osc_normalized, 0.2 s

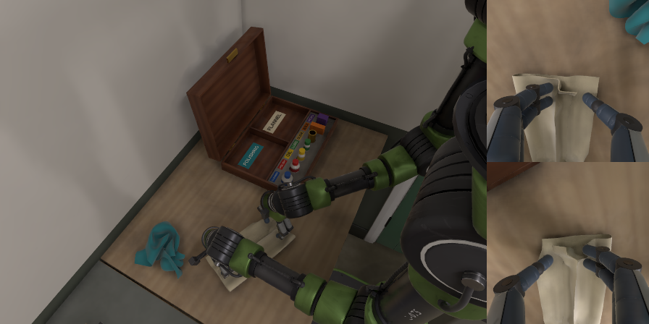R 378 -7 24, -3 2 -100, -95 30 3, 44, tips 0 -31 146, 12 30 147, -12 30 146. L 462 170 24, -3 1 -100, 89 -45 -3, 44, tips 0 31 146, 12 -30 146, -12 -30 147. Base. Camera 190 446 983, 33 -52 -79, -87 -50 -3

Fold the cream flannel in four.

[0.000, 0.001, 0.063, 0.000, 0.000, 0.000, 0.30, 0.000, 0.000, 0.000, 0.000, 0.000, 0.000, 0.000, 0.000, 0.000, 0.001, 0.000, 0.062, 0.000, 0.000, 0.000, 0.30, 0.000, 0.000, 0.000, 0.000, 0.000, 0.000, 0.000, 0.000, 0.000, 0.000, 0.000, 0.000]
